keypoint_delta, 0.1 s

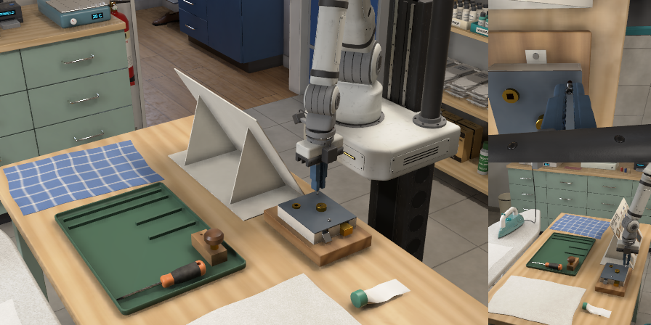R 162 836 1437, -1 100 -1, 81 1 59, 8. Base. Camera 933, -1 47 88, 100 2 0

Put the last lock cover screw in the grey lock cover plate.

R499503500506501505494500497
